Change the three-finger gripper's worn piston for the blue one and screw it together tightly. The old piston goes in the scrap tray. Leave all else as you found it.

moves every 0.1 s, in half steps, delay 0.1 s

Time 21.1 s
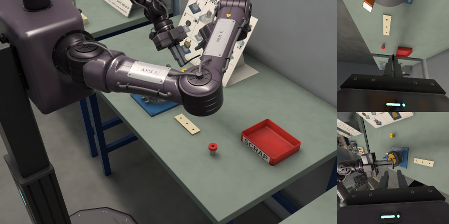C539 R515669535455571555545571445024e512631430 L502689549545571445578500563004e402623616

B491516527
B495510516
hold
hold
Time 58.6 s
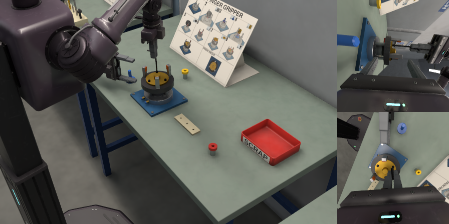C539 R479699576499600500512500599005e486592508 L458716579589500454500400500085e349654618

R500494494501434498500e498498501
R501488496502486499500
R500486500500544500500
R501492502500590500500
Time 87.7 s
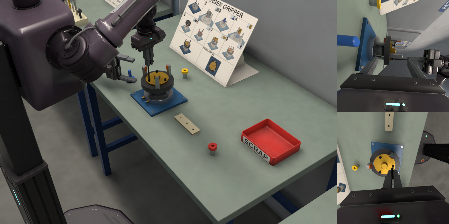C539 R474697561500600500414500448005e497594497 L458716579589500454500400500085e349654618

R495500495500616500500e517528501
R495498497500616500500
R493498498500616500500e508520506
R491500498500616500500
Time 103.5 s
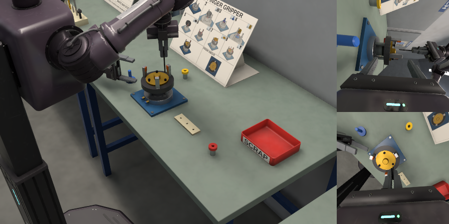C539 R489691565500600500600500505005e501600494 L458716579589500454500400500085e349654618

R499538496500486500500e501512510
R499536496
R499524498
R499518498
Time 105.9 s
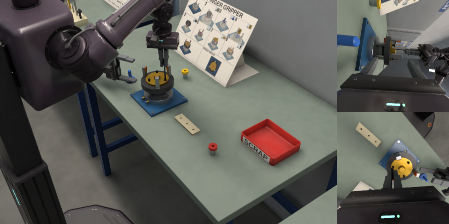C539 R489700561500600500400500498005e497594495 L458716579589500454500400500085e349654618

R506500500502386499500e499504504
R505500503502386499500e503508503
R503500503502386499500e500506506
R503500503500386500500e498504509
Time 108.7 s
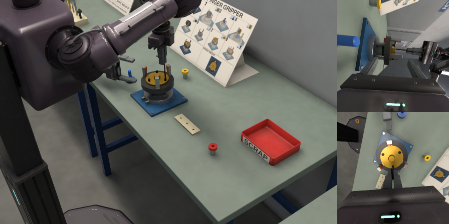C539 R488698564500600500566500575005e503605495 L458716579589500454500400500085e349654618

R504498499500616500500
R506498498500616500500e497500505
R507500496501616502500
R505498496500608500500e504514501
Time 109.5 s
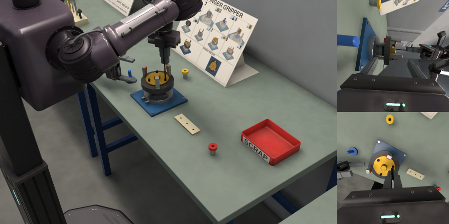C539 R490699565500600500590500456005e504607495 L458716579589500454500400500085e349654618

R499506496
hold
hold
R497500497500450500500
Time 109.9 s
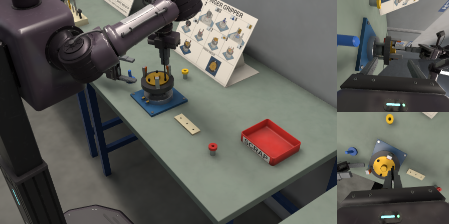C539 R489700565500600500590500456005e504608495 L458716579589500454500400500085e349654618

R493500498500400500500e488478508
R493500496500384500500
R493500496500384500500e485474506
R494500493500384500500
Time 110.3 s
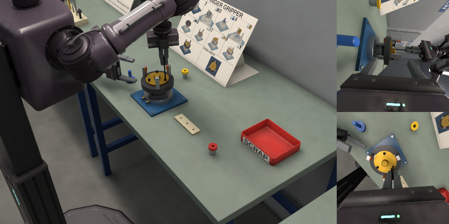C539 R488700565500600500594500535005e502603496 L458716579589500454500400500085e349654618

R496500493500384500500e483470505
R495500491502384499500e483470505
R497500490502384499500e481472505
R499500490499384498500
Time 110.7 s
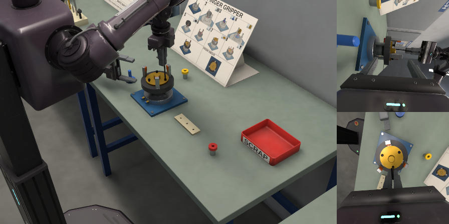C539 R487699563500600500532500595005e498596496 L458716579589500454500400500085e349654618

R500500492499384498500
R502500491500384500500e492490502
R504500491502384499500e505504496
R506500492502384499500e503502497
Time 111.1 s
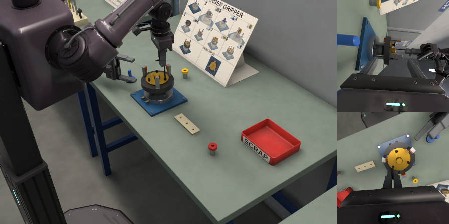C539 R487699562500600500447500585005e497593495 L458716579589500454500400500085e349654618

R507500494502384499500e500502500
R507500496502384499500e495498504
R507500496501384498500e497498503
R506500498501384498500e499500504
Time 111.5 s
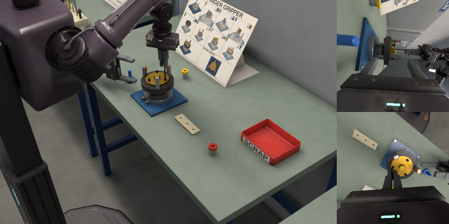C539 R489699561500600500401500513005e496592495 L458716579589500454500400500085e349654618

R506500500502384499500e503506503
R507500502500384500500e503508503
R505500503502384499500e505512505
R503500503502384499500e509516504
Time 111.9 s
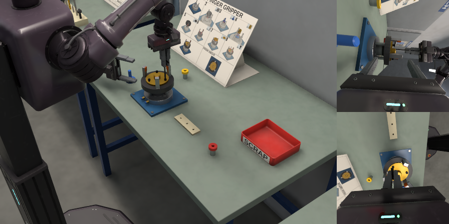C539 R490699562500600500427500432005e496593495 L458716579589500454500400500085e349654618

R503500503502384501500e504510505
R501500504501384502500e498504507
R499500504500392500500
R499494502502432499500
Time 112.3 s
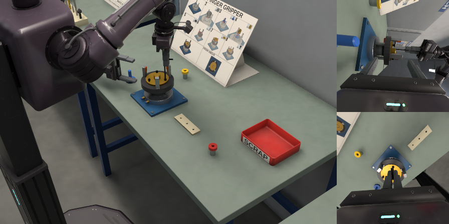C539 R491699563500600499504499400005e496593496 L458716579589500454500400500085e349654618

R499488498502484499500
R498486494500546500500
R500494492501594502500
R499500490501612502500
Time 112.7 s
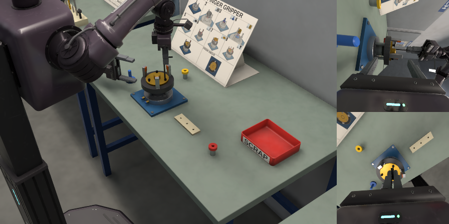C539 R490698563500600500478500402005e497594495 L458716579589500454500400500085e349654618

R499500490500616500500
R495498491500616500500
R493498491500616500500
R494500493500616500500e511520501
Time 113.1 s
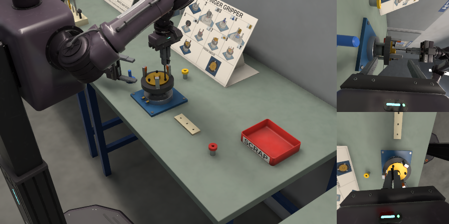C539 R490698562500600500411500455005e502600492 L458716579589500454500400500085e349654618

R493500496500616500500e505514505
R493498498500616500500
R493498498500616500500
R494500500500616500500e502514508
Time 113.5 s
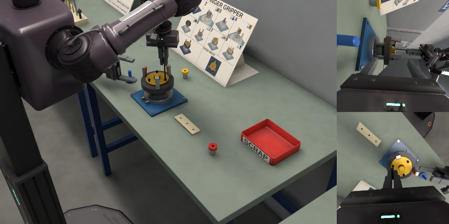C539 R488698562500600500408500540005e505605492 L458716579589500454500400500085e349654618

R494500500500616500500e496502509
R494498502500616500500e495498510
R494498502500616500500e496500509
R499498502500616500500e496502509
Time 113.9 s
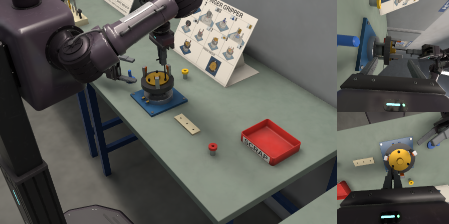C539 R487698563500600500473500596005e504604493 L458716579589500454500400500085e349654618

R499500504501616502500e496502509
R501500504501616502500e496502509
R502498501500618500500e496502509
R502498501500618500500e496502509
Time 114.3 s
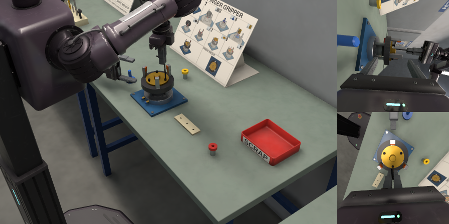C539 R487698564500600500558500582005e503605495 L458716579589500454500400500085e349654618

R504498501500616500500e498502507
R506500498500616500500e498502507
R506500498501616502500e499504504
R506498498501616502500e499504504
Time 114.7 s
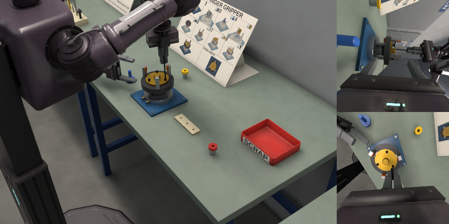C539 R488698565500600500600500507005e503605495 L458716579589500454500400500085e349654618

R505498496500608500500e499500502
R503500497500566500500
R501502496500522500500
R501506496500504500500
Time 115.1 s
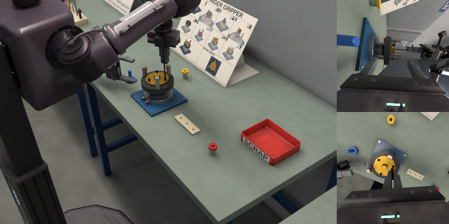C539 R489698565500600500590500457005e503605495 L458716579589500454500400500085e349654618

R499508496
R499506498
hold
hold
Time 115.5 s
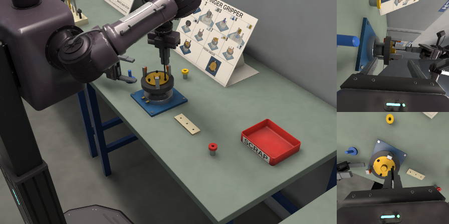C539 R489699565500600500590500456005e503606496 L458716579589500454500400500085e349654618

R497500497502450499500
R493500498502402499500e487478506
R493500496500386500500
R493500496500384500500e482472509
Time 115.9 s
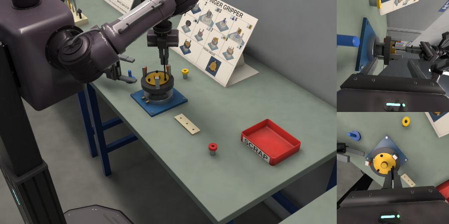C539 R488699565500600500599500513005e501602496 L458716579589500454500400500085e349654618

R494500493500384500500
R496500493500384500500
R495500491500384500500e479472506
R497500490502384499500e476468505
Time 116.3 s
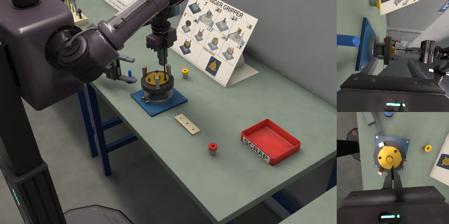C539 R487699564499600500552500585005e498595496 L458716579589500454500400500085e349654618

R499500490502384499500e488484503
R499500490499384498500e497498503
R502500491499384498500e500502500
R504500491500384500500e505506496
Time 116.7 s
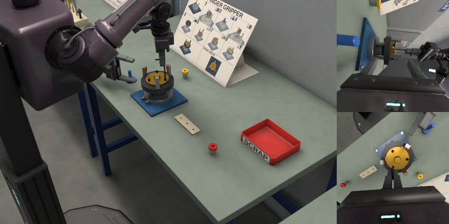C539 R487699562500600500467500594005e496593496 L458716579589500454500400500085e349654618

R506500492502384499500e499498498
R507500494502384499500e500498500
R507500496502384499500e495496504
R507500496500384500500e497498503
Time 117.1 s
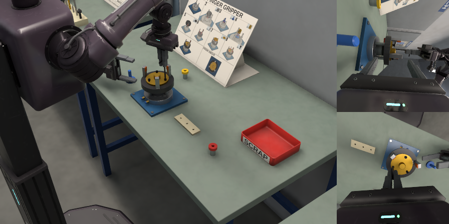C539 R488699561499600500406499535005e496592495 L458716579589500454500400500085e349654618

R506500498502384499500e501504504
R506500500502384499500e501502504
R506500500502382499500e501506504
R505500503502382499500e505510503
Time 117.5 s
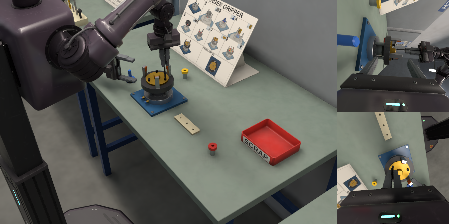C539 R490699561500600500414500449005e496592495 L458716579589500454500400500085e349654618

R503500503502384499500e511518503
R503500503502384499500e506514507
R501500504501384502500e500506506
R499500504501392502500
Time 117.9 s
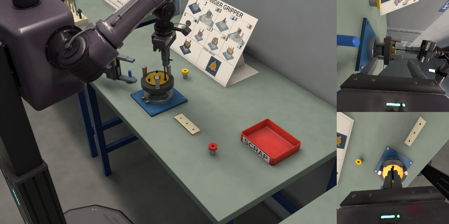C539 R491699563500600500485500401005e497593495 L458716579589500454500400500085e349654618

R499494502502432499500
R498488499502484499500
R498486494500546500500
R500492492500594500500
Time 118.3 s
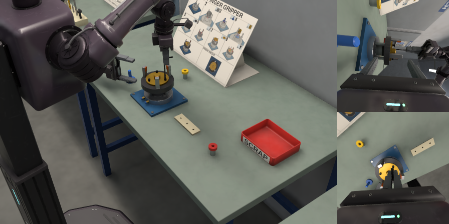C539 R490697563500600500500500400005e496592495 L458716579589500454500400500085e349654618

R501500489500614500500
R499500490500616500500
R495500491500616500500
R494500493500616500500
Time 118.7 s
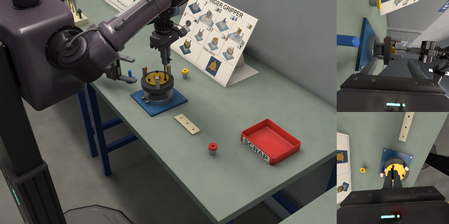C539 R490698562500600500423500436005e501599493 L458716579589500454500400500085e349654618

R492498494500616500500e510518499
R492498494500616500500e506512500
R493500496500616500500e507518502
R493500498500616500500
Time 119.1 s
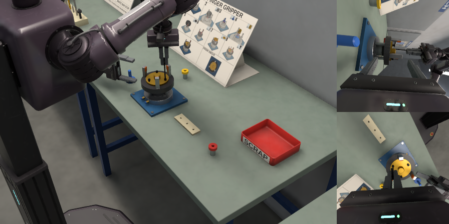C539 R488698561500600500402500519005e504603492 L458716579589500454500400500085e349654618

R496498499500616500500e504512505
R496498501500616500500e498504509
R494498502500616500500e495498510
R494500502500616500500e496504509
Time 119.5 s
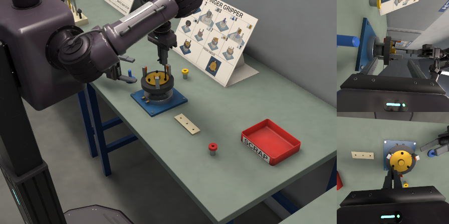C539 R487698562500600500453500588005e504604493 L458716579589500454500400500085e349654618

R497498503500616500500e495498510
R499498504500616500500
R501498504500616500500e496502509
R502500501500616500500e496502509
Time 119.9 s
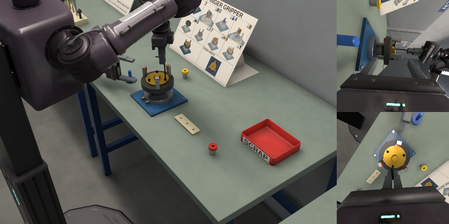C539 R487698564500600500538500592005e503605494 L458716579589500454500400500085e349654618

R502498501500616500500e498502507
R504500501500616500500e500506506
R506500500500616500500e499502504
R506498498501616502500e499500502
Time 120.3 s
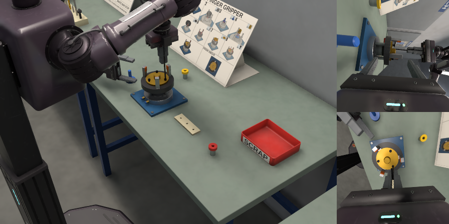C539 R488698565500600500596500529005e503605495 L458716579589500454500400500085e349654618

R506498498500618500500e499502502
R507500496500608500500e499500502
R503500495500566500500
R501502496500524500500
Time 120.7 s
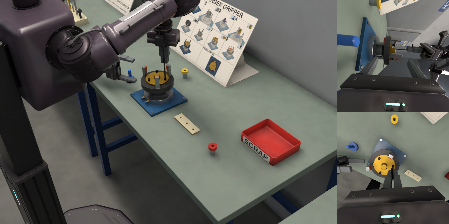C539 R489698565500600500591500458005e503605495 L458716579589500454500400500085e349654618

R499508496
R499508498
R499506496
hold
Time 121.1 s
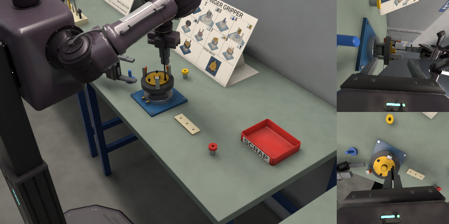C539 R489699565500600500590500456005e503606495 L458716579589500454500400500085e349654618

hold
R497500497500450500500
R495500497500400500500e489480505
R493500496500384500500
